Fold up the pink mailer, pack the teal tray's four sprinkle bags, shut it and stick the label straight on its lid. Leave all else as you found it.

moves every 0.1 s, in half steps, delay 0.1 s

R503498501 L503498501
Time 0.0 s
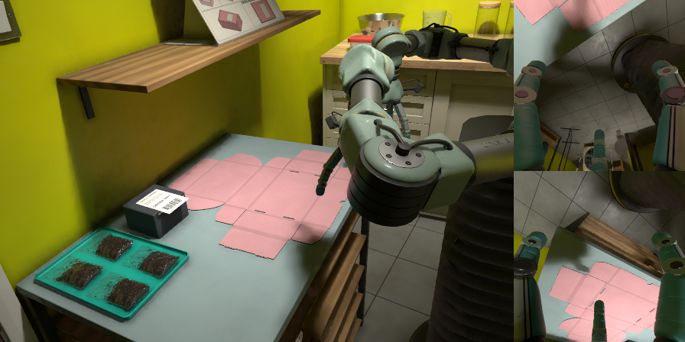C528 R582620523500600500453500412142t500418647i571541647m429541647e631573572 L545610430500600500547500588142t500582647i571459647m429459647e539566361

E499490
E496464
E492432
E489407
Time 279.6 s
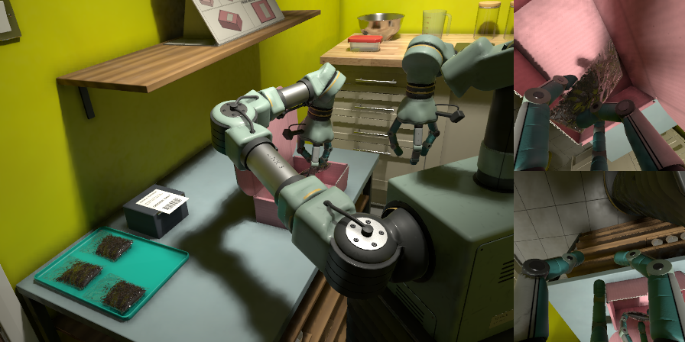C528 R587618477499600500405499469047t500468646i527516646m473516646e653580488 L525634493482598509414480547052t500479614i536480650m466480650e483580442

L503574501
R501498497 L501556497
L499530496
hold
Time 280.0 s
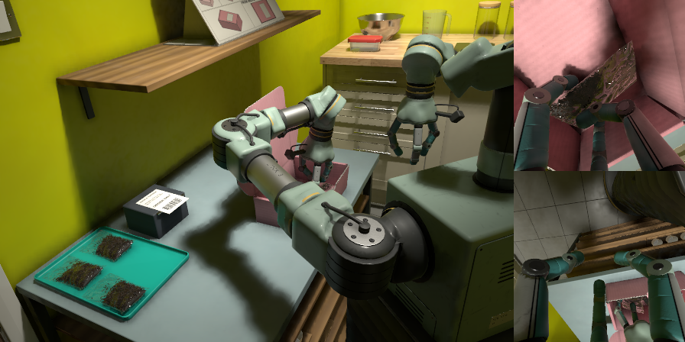C528 R587618477499600500405499469047t500468646i527516646m473516646e653580488 L525646494482598509414480547052t500479614i536480650m466480650e482588443

hold
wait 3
L499498498
L498498497
hold
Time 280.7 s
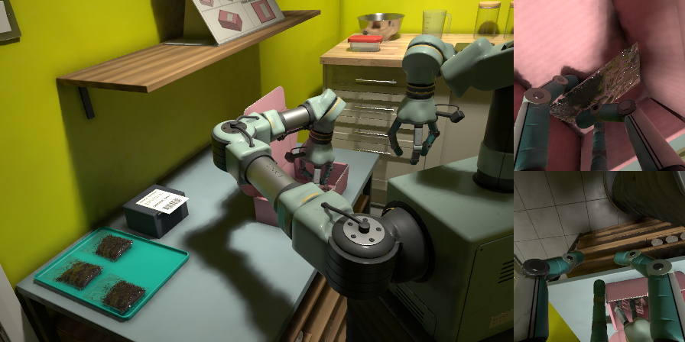C528 R587618477499600500405499469047t500468646i527516646m473516646e653580488 L525646494482598510414480547052t500479614i536480650m466480650e482588443

hold
hold
Lt500501499i509495500m491495500
Li510494501m490494501
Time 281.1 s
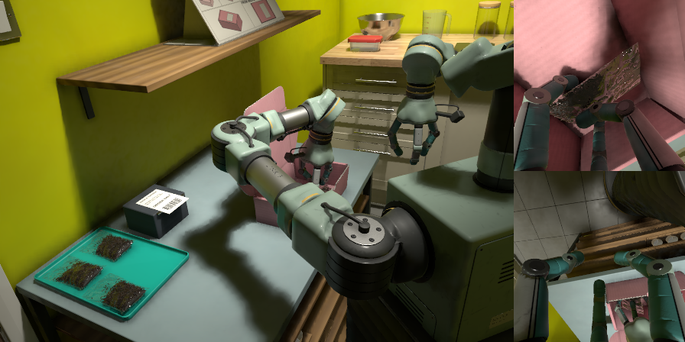C528 R587618477499600500405499469047t500468646i527516646m473516646e653580488 L525646494482598510414480547052t500479614i536480650m466480650e482588443

Lt500500498i510494500m490494500
Li508495499m491495499
Li504498499
Li501500500m497498500
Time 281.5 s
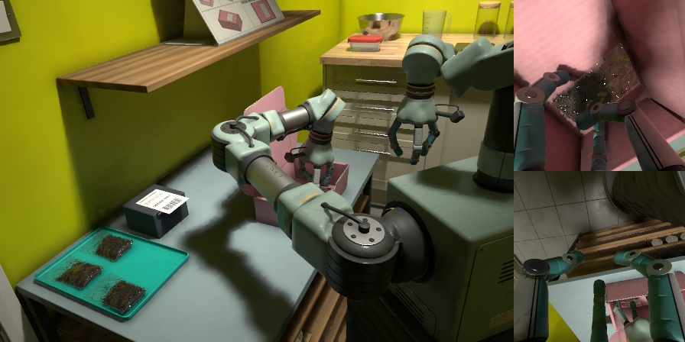C528 R587618477499600500405499469047t500468646i527516646m473516646e653580488 L525646494482598510414480547070t500479612i548473650m454473649e482588443

Lt500500501
Li499500499m500500499
Lt500500501i502498498m499500498
hold
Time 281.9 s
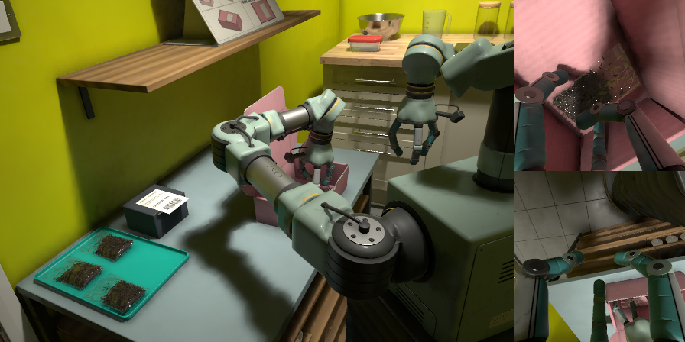C528 R587618477499600500405499469047t500468646i527516646m473516646e653580488 L525646494482598510414480547071t500479613i548473649m452472649e482588443

Lt500500498i501499498
Lt500501499m500500499
Lt500501499m500500499
L499494498t500500498
L501476497i500500499
L502452496
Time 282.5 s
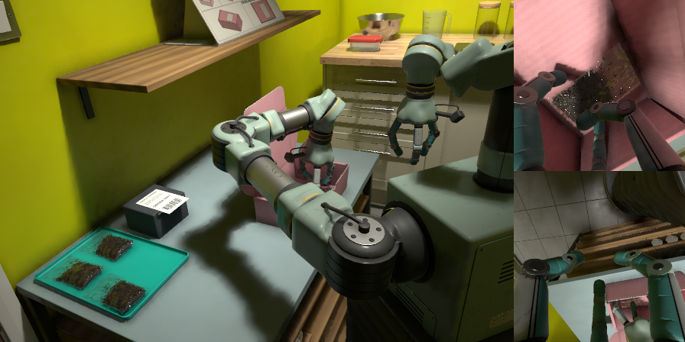C528 R587618477499600500405499469047t500468646i527516646m473516646e653580488 L525646494482598510414480547072t500479611i549472647m452472647e482588443

L503424493
L501406487t500500501
L489398469
L475404447t500500501
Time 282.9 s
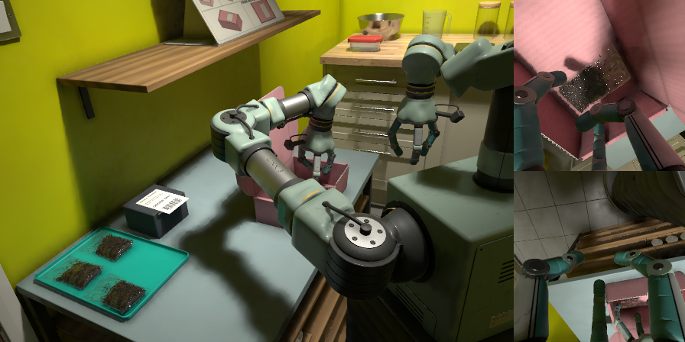C528 R587618477499600500405499469047t500468646i527516646m473516646e653580488 L525635493482598510414480547073t500479610i549472646m452472647e483580441

L463434429t500500501
L456466419t500500502
L451492410500500500500t500500502
L446500406t500500501
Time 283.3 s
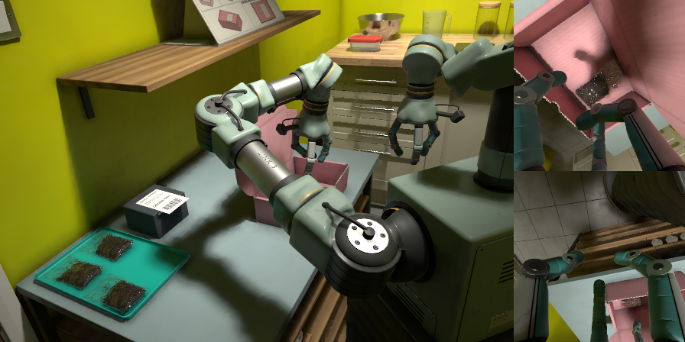C528 R587618477499600500405499469047t500468646i527516646m473516646e653580488 L519622480482598510414480547073t500479612i549472646m452472647e472572430

L443502401t500500498
L442498400t500500499
L441496398t500500499
L440494401t500500498
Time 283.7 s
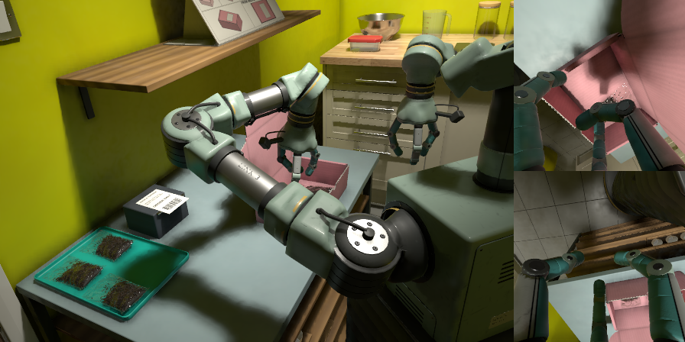C528 R587618477499600500405499469047t500468646i527516646m473516646e653580488 L508622463482598511414479547073t500479611i549472646m452472647e459573416

L441496402t500500499
L442496404
L443496408497500499500
L441496417496500498500
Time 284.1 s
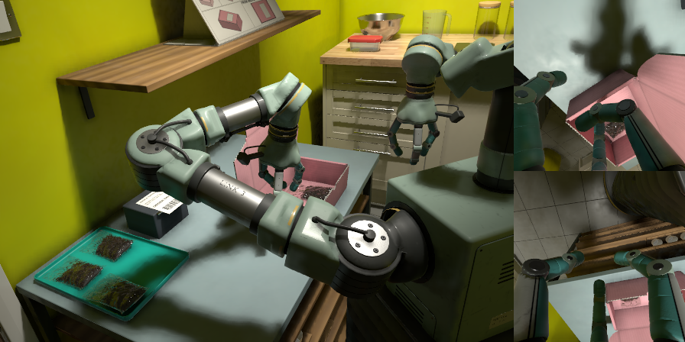C528 R587618477499600500405499469047t500468646i527516646m473516646e653580488 L498622447482598511414479547073t500479610i549472646m452472647e451574403

L433498429495500496500t500500501
L422502439496500493500
L410508449496500493500t500500501
L400512456496500493500t500500502
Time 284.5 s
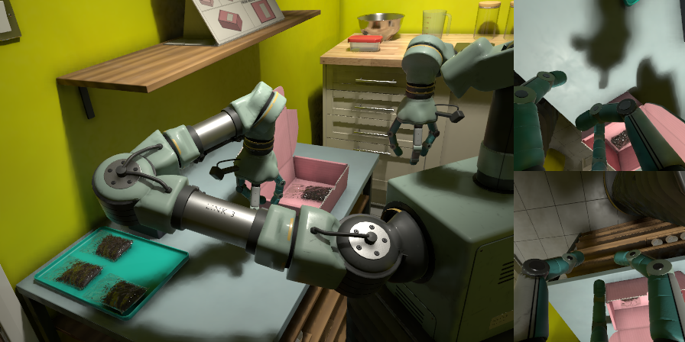C528 R587618477499600500405499469047t500468646i527516646m473516646e653580488 L486622434485598509414483548073t500479611i549472646m452472647e444578384

L391514464496500493500
L387516469496500493500
L388518468496500493500t500500498
L393520464494500494500t500501499
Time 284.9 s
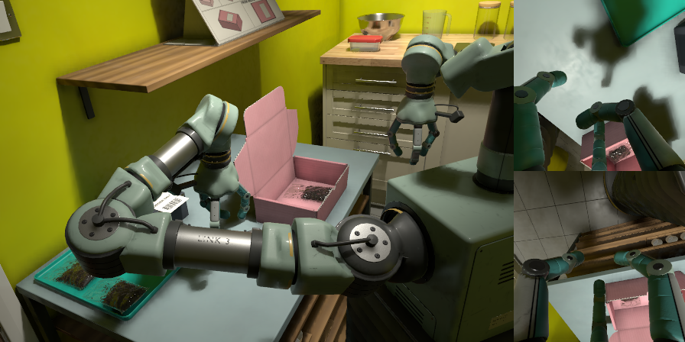C528 R587618477499600500405499469047t500468646i527516646m473516646e653580488 L467625427490599506413489548073t500479613i549472646m452472647e441586364

L393518460495500496500t500501499
L391514457497500495500t500500498
L388512456497500495500
L388512456497500495500
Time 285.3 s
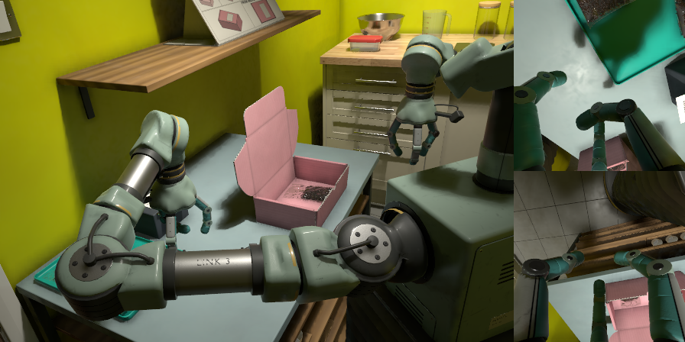C528 R587618477499600500405499469047t500468646i527516646m473516646e653580488 L447629420495600504413494548072t500479611i549472646m452472647e441593352

L388516461496500498500
L392522463496500498500t500500501
L405528471496500498500
L420534480498500497500t500500501
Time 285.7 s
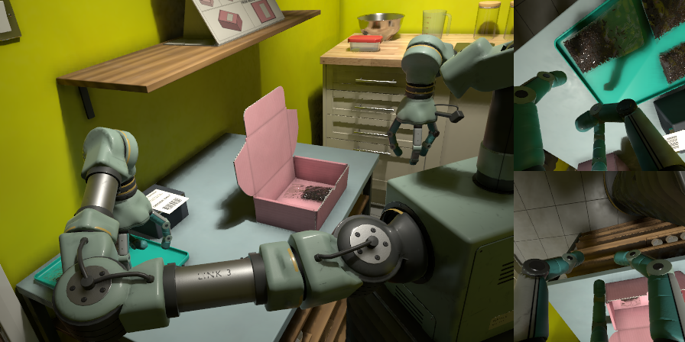C528 R587618477499600500405499469047t500468646i527516646m473516646e653580488 L424633412499600501412499548073t500479610i549472646m452472647e441597347

L446540490t500500501
L467542497t500500502
L487528499t500500502
Lt500500501
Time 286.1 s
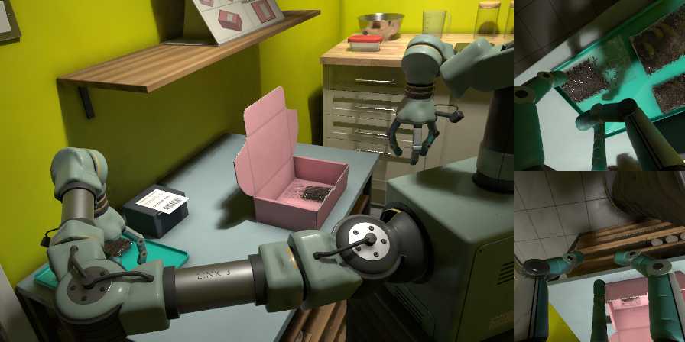C528 R587618477499600500405499469047t500468646i527516646m473516646e654580488 L414641411501600500413501548073t500479612i549472646m452472647e441598347

Lt500500498
L502496499t500501499
Lt500500499
L502498499t500500498
L504508499
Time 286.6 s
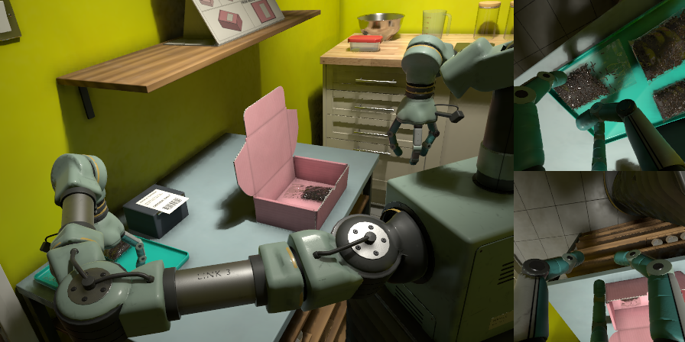C528 R587618477499600500405499469047t500468646i527516646m473516646e654580488 L414642410500600500412500548072t500479611i549472646m452472647e441598347

L507516500t500500499
L507520500
L506518501t500500501
L508512505t500500501
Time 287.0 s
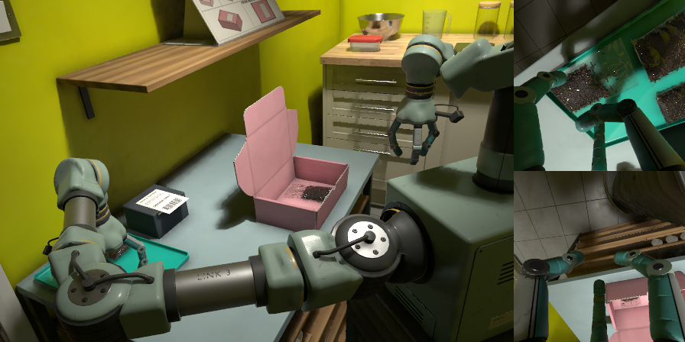C528 R587618477499600500405499469047t500468646i527516646m473516646e653580488 L414645411500600500412500548073t500479610i549472646m452472647e441599346

L510508508t500500501
L512506511t500500501
L511506514t500500502
L512504518
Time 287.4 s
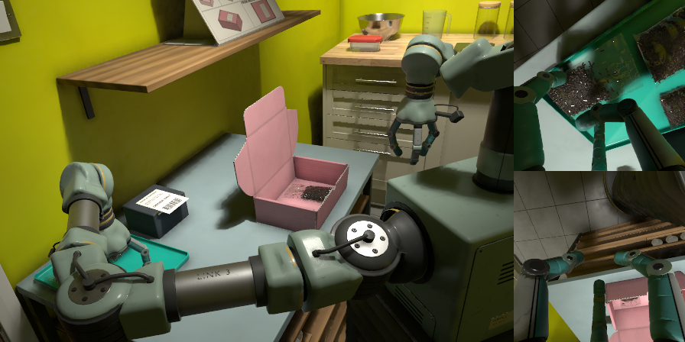C528 R587618477499600500405499469047t500468646i527516646m473516646e653580488 L415647412500600500412500548073t500479611i549472646m452472647e441599347

L512502518
L510498512t500500498
L506498506500500500500t500500499
Lt500500499i499500501
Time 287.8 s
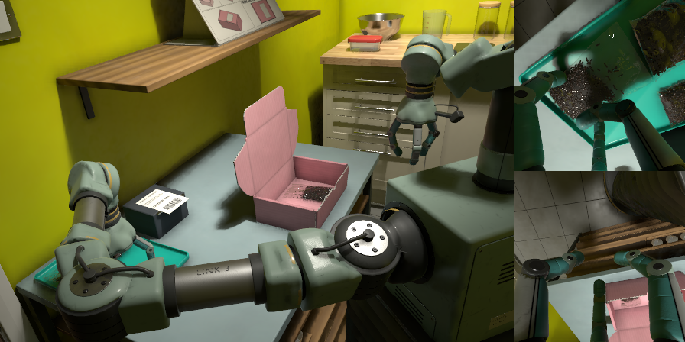C528 R587618477499600500405499469047t500468646i527516646m473516646e653580488 L417648415500600500412500548073t500479612i549472646m452472647e441598349

Lt500500498i498500501
Lt500500499i497501501
L503496498i496501501
L500494493i495501500
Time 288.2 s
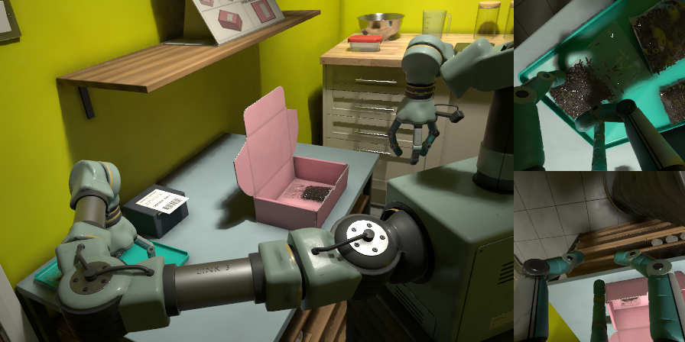C528 R587618477499600500405499469047t500468646i527516646m473516646e653580488 L417648415501600500412501548073t500479610i549472647m452472647e441598350

L498494487
L496496483t500500501i498501499
L495498484i502500500
L495502489i503499500
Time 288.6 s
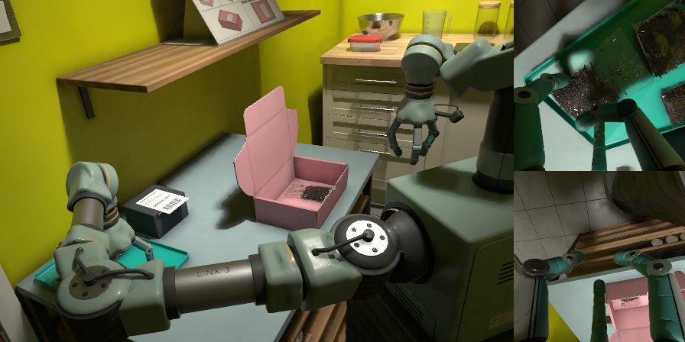C528 R587618477499600500405499469047t500468646i527516646m473516646e653580488 L416648413501600500412500548070t500479611i545473647m452472647e441599348

L498506494t500500502i503499500
hold
Lt500500501
Lt500500498i501500500
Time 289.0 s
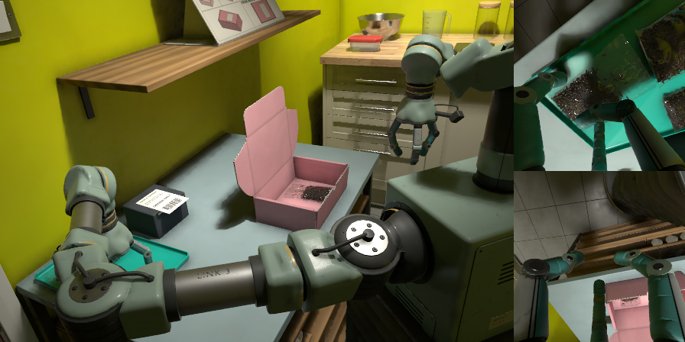C528 R587618477499600500405499469047t500468646i527516646m473516646e653580488 L416649413501600500412500548072t500479613i548472647m452472647e441599347

Lt500501499i502500500
Lt500501499i503499500
Lt500500498i502499500m509506500
Li501500500m508505501
Li490505500m508505500
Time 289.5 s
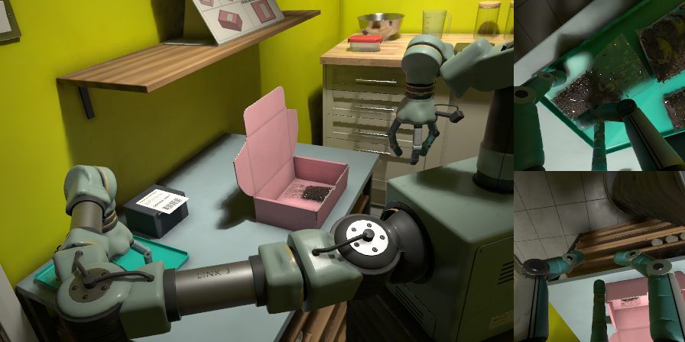C528 R587618477499600500405499469047t500468646i527516646m473516646e653580488 L416649413501600500412501548072t500479611i549472647m453473647e441599347

Lm508504500
Lt500500501i491504500m509503500
hold
Li493502500
Lt500500502
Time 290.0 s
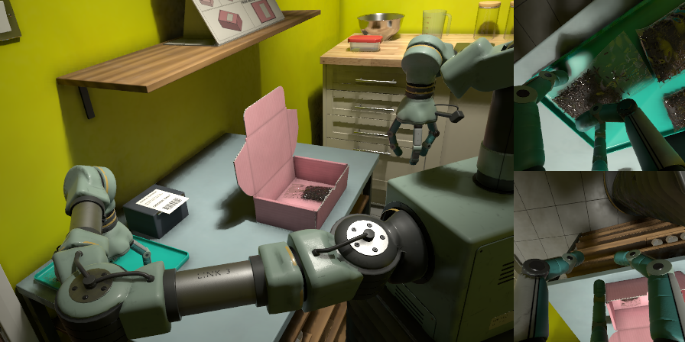C528 R587618477499600500405499469047t500468646i527516646m473516646e653580488 L416649413501600500412501548068t500479611i548474647m456476647e441599347

Li492501500
Lt500500502m509503500
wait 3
L502496499
L501492497
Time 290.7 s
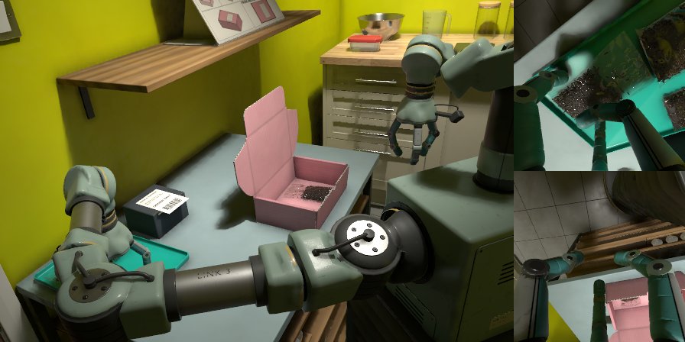C528 R587618477499600500405499469047t500468646i527516646m473516646e653580488 L416649413501600500412501548068t500479613i548474647m456476648e441599347

hold
hold
hold
hold
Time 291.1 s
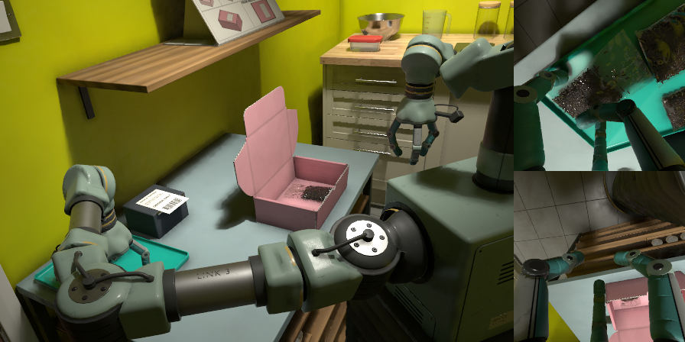C528 R587618477499600500405499469047t500468646i527516646m473516646e653580488 L416648412501600500412500548067t500479613i548474647m456477648e441599347

hold
L504496499
hold
L504494499
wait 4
Lt500500499i490504500m510503500
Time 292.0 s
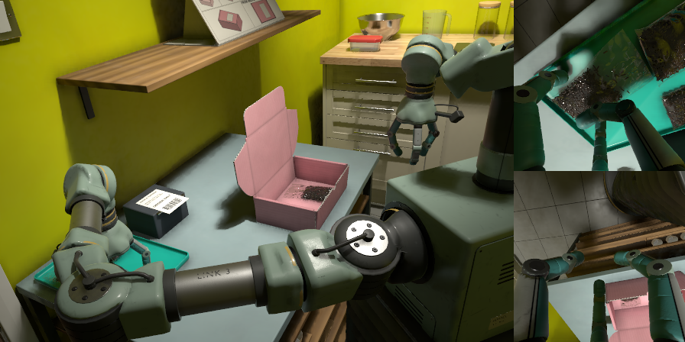C528 R587618477499600500405499469047t500468646i527516646m473516646e653580488 L416648413501600500412500548067t500479613i548474647m456477648e441599347

hold
Lt500500499
Lt500500498i490502500
Li490501500
hold
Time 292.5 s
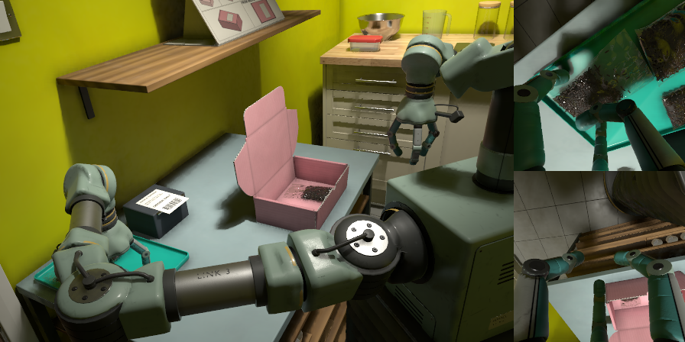C528 R587618477499600500405499469047t500468646i527516646m473516646e653580488 L416648413501600500412500548066t500479610i549476647m456478648e441599347

Lt500500501
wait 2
L503490498
L503482498
L504468499
L503460501
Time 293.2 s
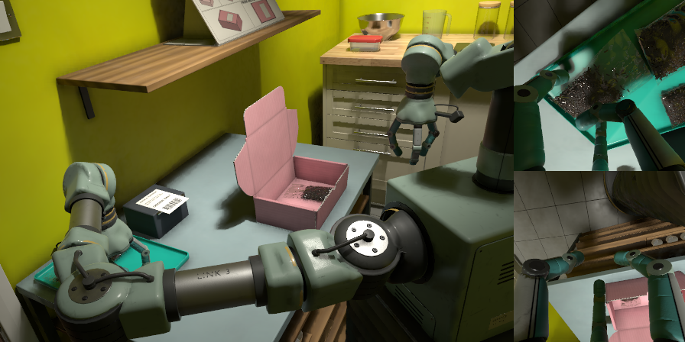C528 R587618477499600500405499469047t500468646i527516646m473516646e653580488 L416646412501600500412500548066t500479611i549476647m457478648e441599347

L503466501
hold
hold
hold
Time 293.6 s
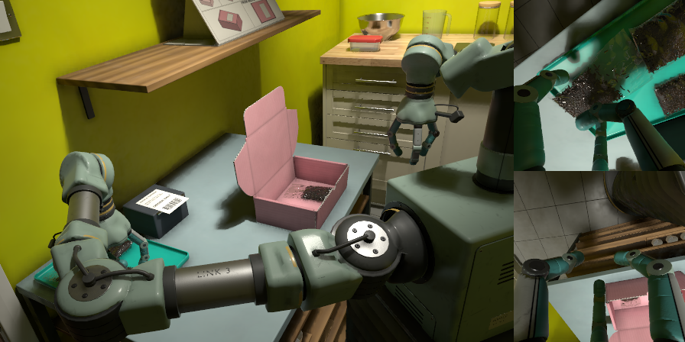C528 R587618477499600500405499469047t500468646i527516646m473516646e653580488 L416642413501600500412500548067t500479611i548475647m456478648e441598348

L505478497
L509460496
L516440495
L522434493
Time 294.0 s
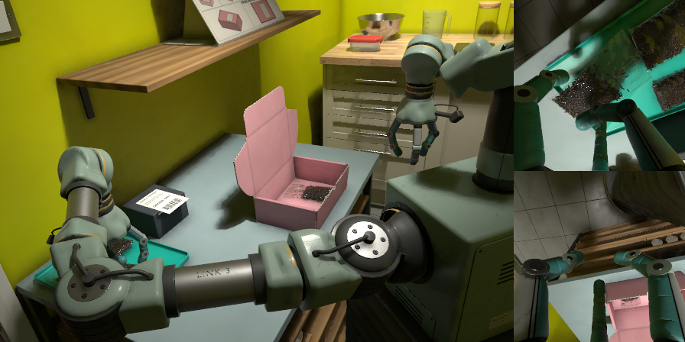C528 R587618477500600500405499469047t500468646i527516646m473516646e653580488 L417638412501600500412500548067t500479611i548475647m456478648e441597348

L536440496499500503500
L552452502501500504500
L567462511503500505500
L577468516503500505500
